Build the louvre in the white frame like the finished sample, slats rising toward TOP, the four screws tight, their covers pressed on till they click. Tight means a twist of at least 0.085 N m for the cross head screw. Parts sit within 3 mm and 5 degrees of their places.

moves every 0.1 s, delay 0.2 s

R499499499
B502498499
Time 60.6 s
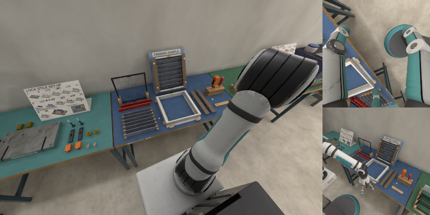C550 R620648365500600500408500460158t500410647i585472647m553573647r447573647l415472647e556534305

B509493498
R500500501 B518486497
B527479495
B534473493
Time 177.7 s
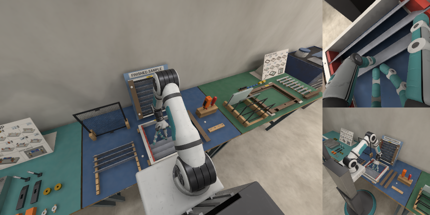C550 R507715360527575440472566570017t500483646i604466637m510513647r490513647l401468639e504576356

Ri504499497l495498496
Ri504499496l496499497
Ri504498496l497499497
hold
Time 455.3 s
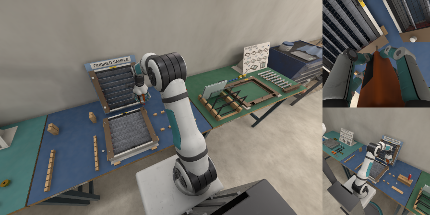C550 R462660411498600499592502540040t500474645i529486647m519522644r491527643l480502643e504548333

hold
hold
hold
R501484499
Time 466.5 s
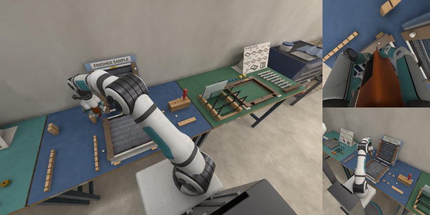C550 R392654374495600502592503540039t500473646i529485647m518522644r491526644l480502643e475558319

R520497454
R520497454
R521498454
R521498454
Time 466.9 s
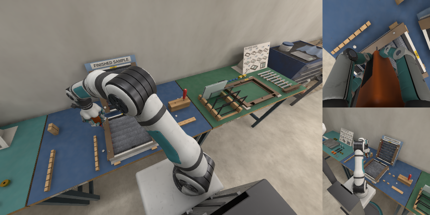C550 R400653356495600503592503540039t500473646i529485647m518521644r491527643l481502643e482546310

R520498454
R520499457
R519500460i462514476m485476483r513474483l527502482
R516501468
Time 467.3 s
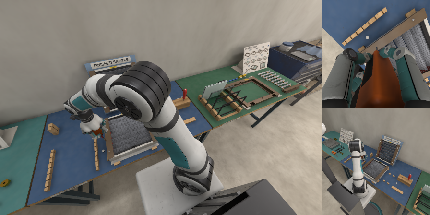C550 R408653336495600503592503540039t500473646i529485647m518521644r491527643l481502643e490538300

R512500478
R507500488
R503499495
hold
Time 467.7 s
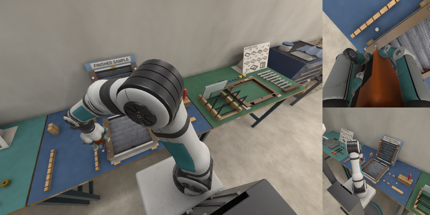C550 R414654325495600503592503540039t500473646i529484647m519521644r492527643l481503642e496534294

hold
R501501500
R501505500
R501506500
R502505500
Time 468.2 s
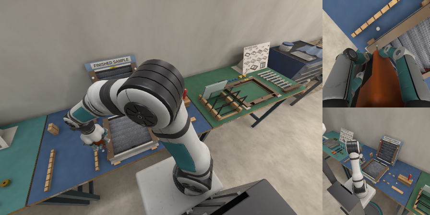C550 R414655324496600502592503540039t500473646i529484647m519521644r492527643l481503642e496534294

R502503500
R501500500
hold
hold
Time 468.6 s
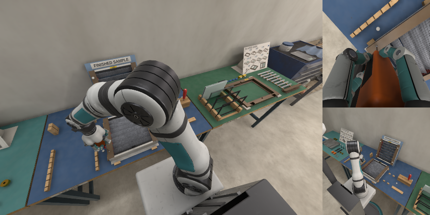C550 R414658324496600502592503540039t500473646i529484647m519521644r492527643l481503642e494535294

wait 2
R501499499
R501500498
R501501498
R501501499
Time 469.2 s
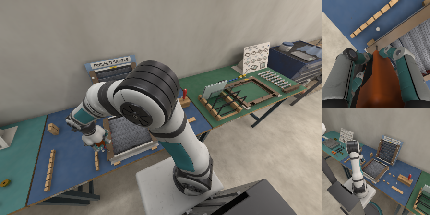C550 R413658324496600502592503540039t500473646i529484647m519521644r492527643l481503642e494535294

R502502500t499525486m485476483r512475484l526500482
R502503500
hold
R502503499500500499500
Rt499525486m483476483r510475485l526499484
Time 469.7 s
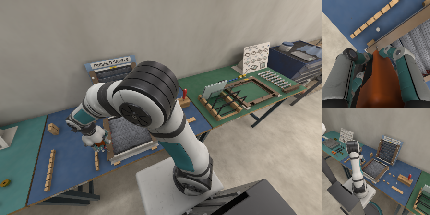C550 R413658324495600502592503540039t500473646i529483647m520520644r493527643l481503642e493535294

R502504500
R503504500
hold
R502504499
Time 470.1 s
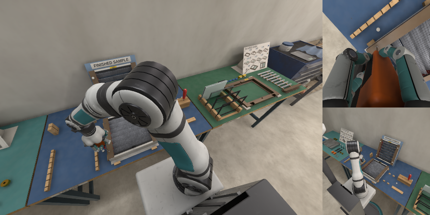C550 R413659324496600503592503540039t500473646i529483647m520520644r494527642l481503642e493535295

R502504500
R503504500
R503504500i462517475l526498484
hold
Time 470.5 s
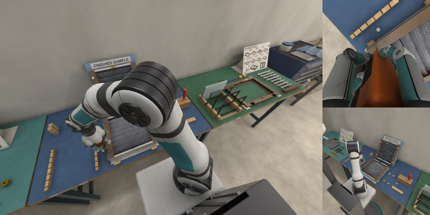C550 R413659324495600503592503540039t500473646i529483647m520520644r494527642l481503642e493535295

hold
R503504499
hold
R503504499
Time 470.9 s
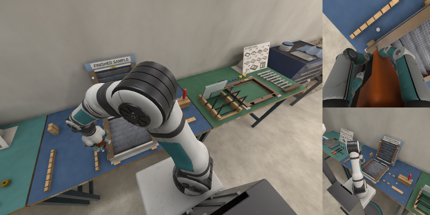C550 R413659324495600502592503540039t500473646i529483647m520520644r494527642l481503642e493535295

Rm483477483r509474486l526497484
R503505499
hold
R503505500
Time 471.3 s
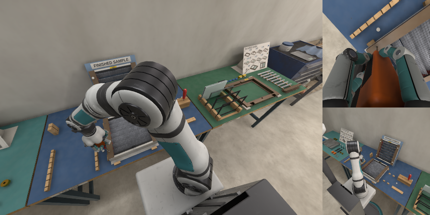C550 R413659324495600503592503540039t500473646i529483647m520520644r494527642l481503642e493535295

hold
R502505500
hold
R503505500
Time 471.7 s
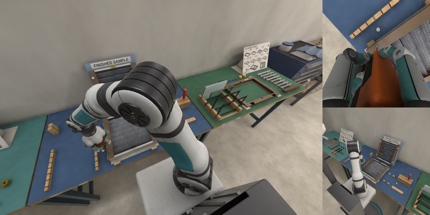C550 R413659324495600503592503540039t500473646i529483647m520520644r493527643l481503642e493535295

hold
R503505499t499525485i462517475l526496484
hold
R503505499
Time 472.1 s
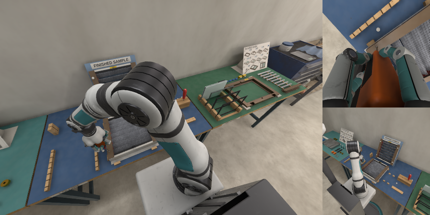C550 R413660324495600503592503540039t500473646i529483647m520520644r493527643l481503642e492535295

R503505500
hold
hold
hold
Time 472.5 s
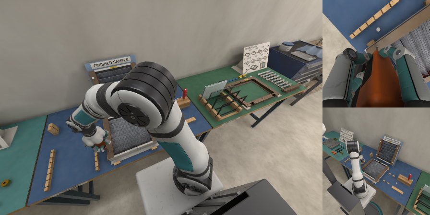C550 R413660324495600503592503540039t500473645i529483647m520520644r493527643l481503642e492536295

hold
Ri462518475r509475486l526495485
hold
hold
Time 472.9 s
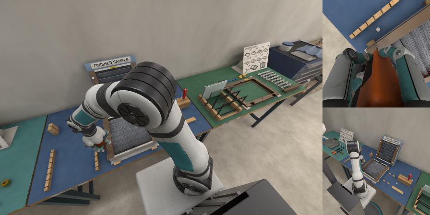C550 R413660324495600503592503540039t500473645i529483647m520520644r493527643l481503642e492536295

hold
hold
hold
hold
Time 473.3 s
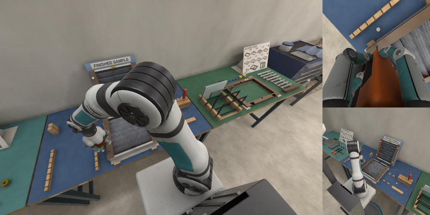C550 R413660324495600502592503540039t500473645i529484647m519521644r493527643l481503642e492536295

hold
hold
hold
hold
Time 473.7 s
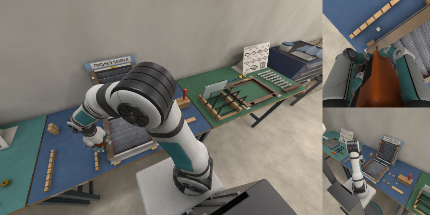C550 R413660324496600502591503540039t500473646i529483647m520520644r493527643l481503642e492536295

hold
hold
Rm483477484r508475487l526494485
hold
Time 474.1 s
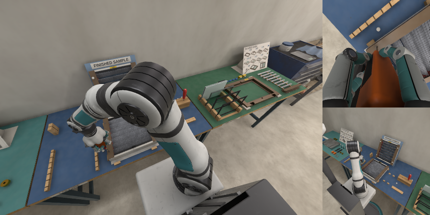C550 R413661324496600502591503540039t500473645i529483647m520520644r494527643l482503642e492536295

Ri463520475m481478484r506474488l525492486
hold
R502497500r507474487l526492485
R501483500
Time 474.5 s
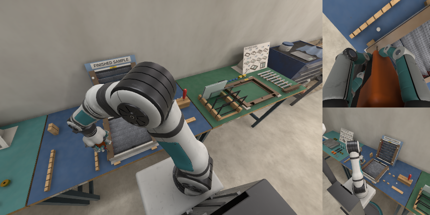C550 R413661324496600502591503541039t500473645i529483647m520520644r494527643l482503642e492536295

R501472500
R501474500t500525486m480478482r508472483l527498481
R502487499
hold
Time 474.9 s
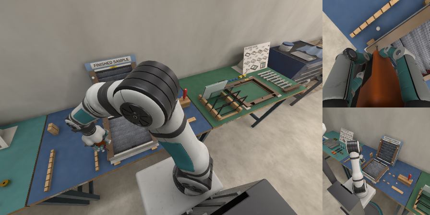C550 R414656324496600502591503540039t500473646i529484647m519521644r492526644l481502643e496534293

R500499500
Ri463517476m484477483r512473483l528500481
hold
R509498502
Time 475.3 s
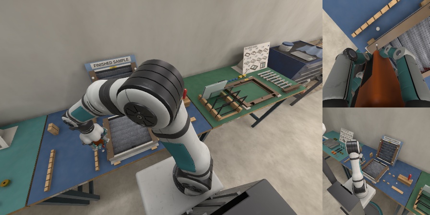C550 R413653324496600502592503540039t500473646i529485647m517521644r491526644l481502643e496534293

R518498506i463516476r512474483
R530498511
R540497515
R545498518
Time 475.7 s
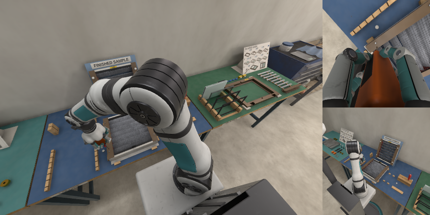C550 R417653325496600502592503540039t500473646i529485647m517521644r491526644l481502643e498533293

R546499518
R545499518i462515476m485476484r513474484l527501482
R545498518
R545498518500500500500
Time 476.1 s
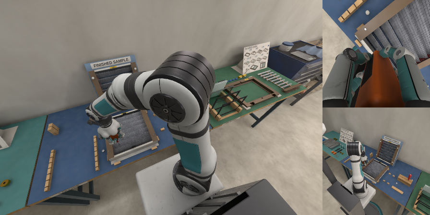C550 R434653333496600502592503540039t500473646i529485647m517521644r491526643l481502643e509529292

R546497518
R547497518
R547498518
R546499518
